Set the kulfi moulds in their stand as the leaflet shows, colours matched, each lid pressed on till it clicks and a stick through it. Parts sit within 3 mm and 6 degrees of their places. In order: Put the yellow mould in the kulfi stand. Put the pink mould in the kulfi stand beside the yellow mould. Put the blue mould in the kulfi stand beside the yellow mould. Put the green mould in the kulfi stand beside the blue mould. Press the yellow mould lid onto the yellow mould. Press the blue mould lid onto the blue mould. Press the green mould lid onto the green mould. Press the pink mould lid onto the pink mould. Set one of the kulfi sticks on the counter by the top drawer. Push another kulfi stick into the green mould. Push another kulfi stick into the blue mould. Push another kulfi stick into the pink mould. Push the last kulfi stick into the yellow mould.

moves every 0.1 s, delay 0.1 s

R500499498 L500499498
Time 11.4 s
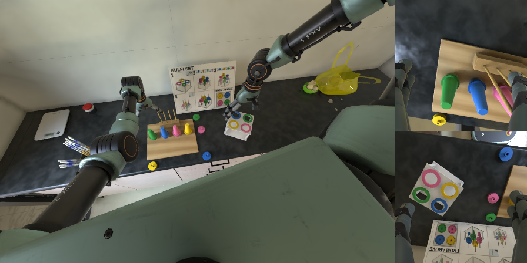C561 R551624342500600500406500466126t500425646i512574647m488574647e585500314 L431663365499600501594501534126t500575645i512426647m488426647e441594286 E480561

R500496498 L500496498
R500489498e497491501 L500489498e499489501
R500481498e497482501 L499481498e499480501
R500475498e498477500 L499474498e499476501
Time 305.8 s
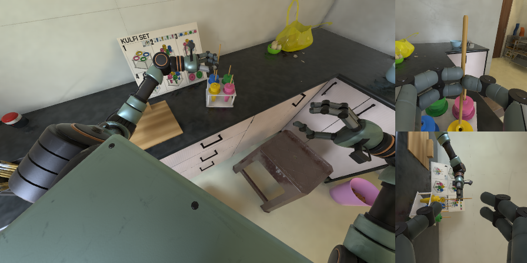C557 R579574309416500554499400500052t500465646i512534647m488534647e599617219 L525580390599499511511500401000t500509629i512494630m488495630e427607321 E532557

hold
hold
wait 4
L500500499
L499501499
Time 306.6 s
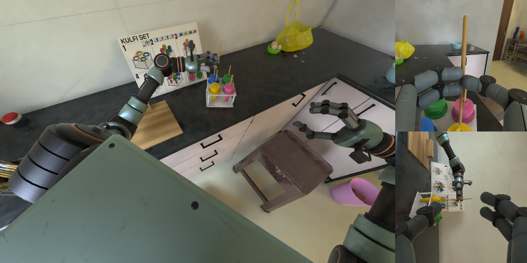C557 R579574309416500554499400500052t500465646i512534647m488534647e599617219 L526580390599498511511500401000t500509629i512494630m488495630e428608321 E532557

L499503498
L499504497501500501500
L500504497
L500504498
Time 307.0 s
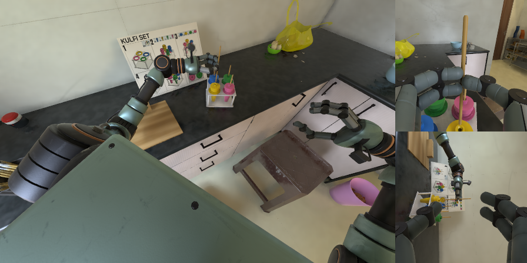C557 R579574309416500554499400500052t500465646i512534647m488534647e599617219 L525581390599499511511500401000t500509629i512494630m488495630e427608320 E532557

L500505499
L499505499
L499504498
L500504498
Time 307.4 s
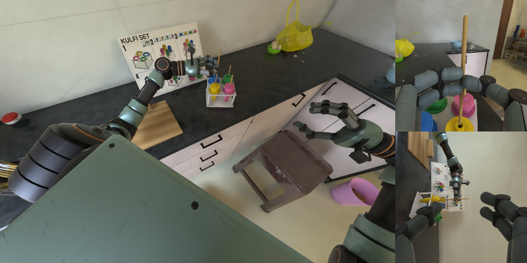C557 R579574309416500554499400500052t500465646i512534647m488534647e599617219 L525584390599499511511500401000t500509629i512494630m488495630e427609319 E532557

L500504499
L499504499
L499503499
L500504499
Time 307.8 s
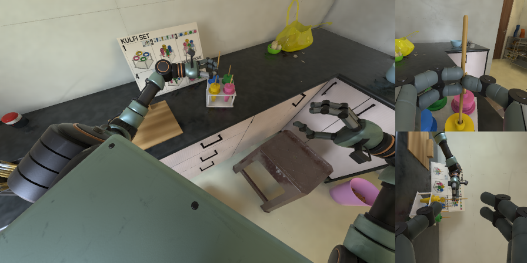C557 R579574309416500554499400500052t500465646i512534647m488534647e599617219 L525586390599499511511500401000t500509629i512494630m488495630e427609318 E532557

L500504499
L500504499
L500504499
L499504498
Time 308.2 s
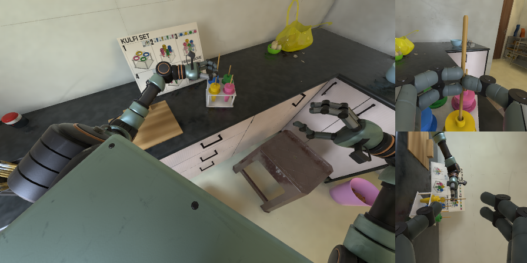C557 R579574309416500554499400500052t500465646i512534647m488534647e599617219 L526588390599499511511500401000t500509629i512494630m488495630e428610318 E532557

L499504498
L500504499
L500504499
L500504499
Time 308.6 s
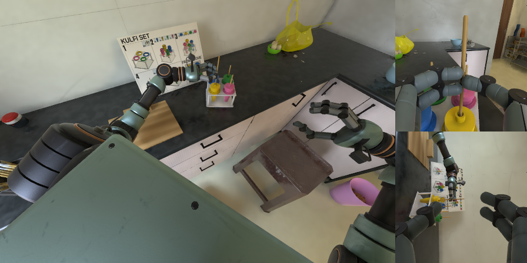C557 R579574309416500554499400500052t500465646i512534647m488534647e599617219 L526591390599499511511500401000t500509629i512494630m488495630e428611317 E532557

L500504499
L499504499
L499504499
L500504499
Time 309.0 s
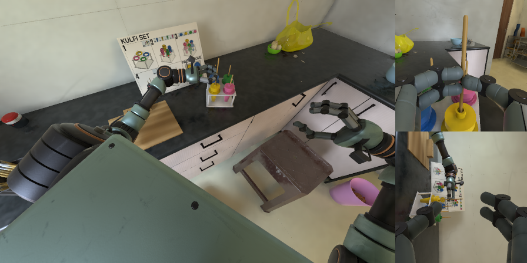C557 R579574309416500554499400500052t500465646i512534647m488534647e599617219 L525593390599499511511500401000t500509629i512494630m488495630e428611316 E532557

L500504499
L499505499
L499505499
L500504499
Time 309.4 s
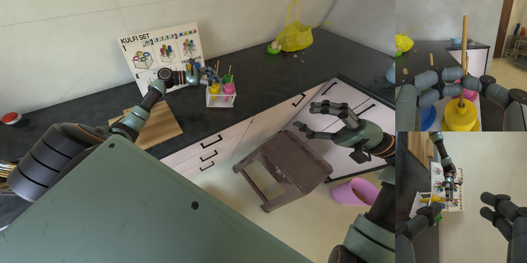C557 R579574309416500554499400500052t500465646i512534647m488534647e599617219 L525596390599499511511500401000t500509629i512494630m488495630e428612316 E532557

L500503499
L499504498
L499504498
L500504499
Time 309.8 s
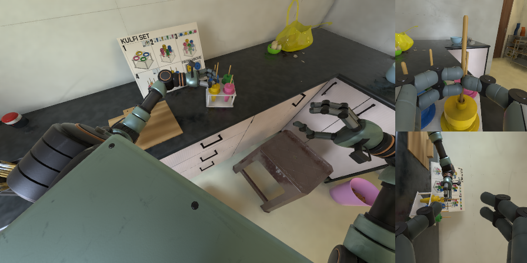C557 R579574309416500554499400500052t500465646i512534647m488534647e599617219 L525598390599499511511500401000t500509629i512494630m488494630e429613315 E532557

L500503499
L500502499
L500501499
hold
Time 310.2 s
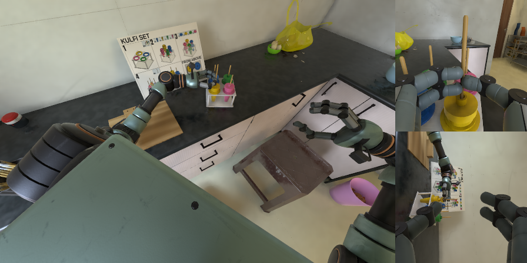C557 R579574309416500554499400500052t500465646i512534647m488534647e599617219 L525599390599499511511500401000t500509629i512494630m488495630e429613314 E532557

L500500499
hold
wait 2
Lt500499500i500501499m500501499
Lt500500499i500501500m500501500
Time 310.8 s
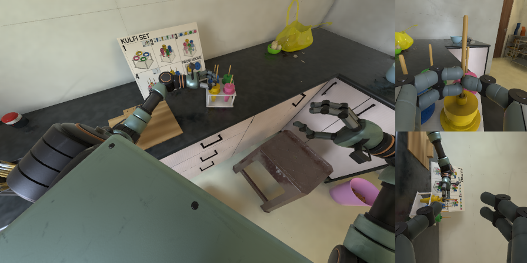C557 R579574309416500554499400500052t500465646i512534647m488534647e599617219 L526600390599499511511500401000t500509629i512494630m488495630e429613314 E532557

Lt500502500i500498500m500498500
Lt500503500i500497500m500497500
Lt500504500i500495500m500495500
Lt500507500i500491500m500490500
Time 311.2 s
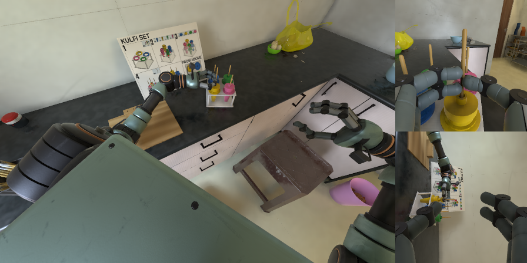C557 R579574309416500554499400500052t500465646i512534647m488534647e599617219 L526600390599499511511500401001t500511629i512493630m488493630e429613314 E532557

hold
hold
hold
hold
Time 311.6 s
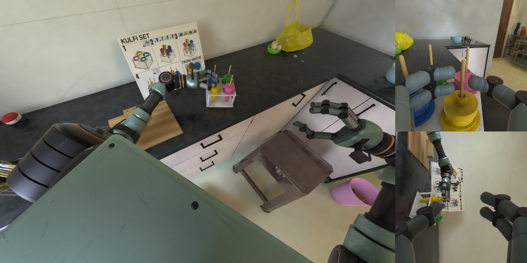C557 R579574309416500554499400500052t500465646i512534647m488534647e599617219 L526600390599499511511500401016t500517629i512485630m488484630e429613314 E532557

Li500499500
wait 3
L498495499
L496492498
L494488498
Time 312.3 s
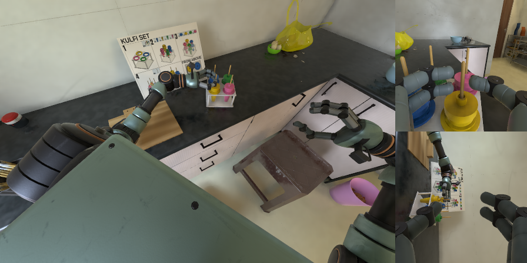C557 R579574309416500554499400500052t500465646i512534647m488534647e599617219 L525598390599499511511500401017t500518629i512483630m488483630e428613315 E532557

L492486498
L490482498
L489479497
L489477497
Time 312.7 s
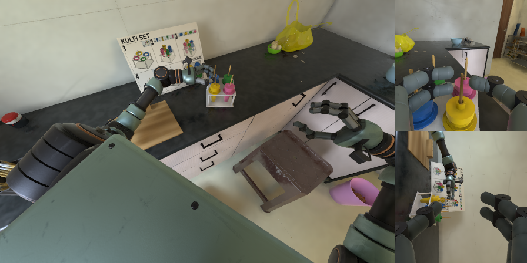C557 R579574309416500554499400500052t500465646i512534647m488534647e599617219 L521592389599499511511500401017t500518629i512483630m488483630e424610316 E532557

L488477497
L488478497500500503500
L488481498500499505500
L493488498500499503500
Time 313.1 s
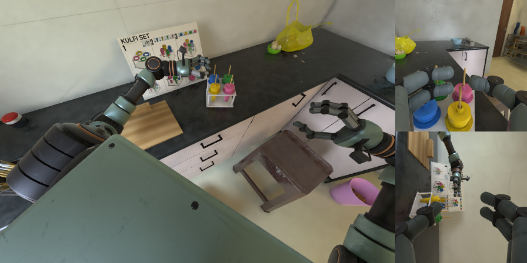C557 R579574309416500554499400500052t500465646i512534647m488534647e599617219 L516582389599503512512501401017t500518629i512483630m488483630e414601318 E532557

hold
L500499499
hold
L498498499500500501500t500504500i500496500m500495500
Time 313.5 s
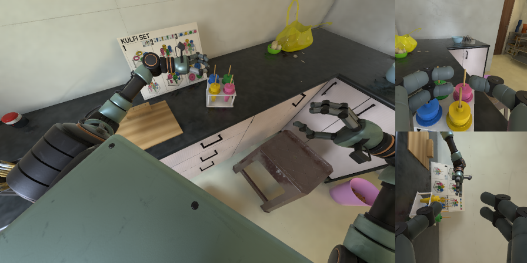C557 R579574309416500554499400500052t500465646i512534647m488534647e599617219 L515581389599504512512501401017t500518629i512483630m488483630e413600319 E532557

L494492498499500504500t500513501i500487500m500487500
L490485497499499508500t500517505i500479508m500480508
L489483497499498510500t500519513i500480515m500480515
L488483498498498510500t500523514i500479513m500479513
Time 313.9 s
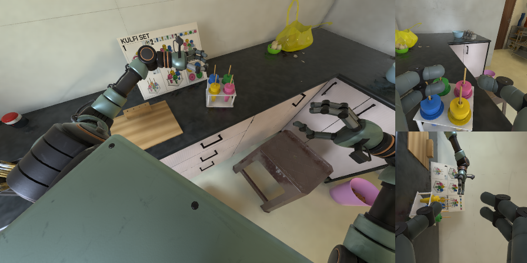C557 R579574309416500554499400500052t500465646i512534647m488534647e599617219 L512578388598513513513500401047t500532633i512468635m488468636e409595320 E532557

L488482498498499510500
L488482498499499510500t500510504i500489503m500490503
L489483497499498510500m500494501
L490484496498498509500t500502500
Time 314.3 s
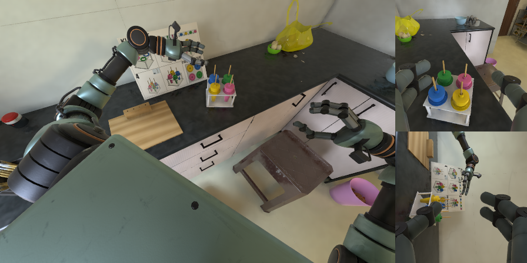C557 R579574309416500554499400500052t500465646i512534647m488534647e599617219 L507571388595528515515500401086t500552646i512449646m488449646e404585323 E532557

L491486497499499507500i500499500
L492488498499500506500
L494492498499500505500t500501500
L496494498500499504500
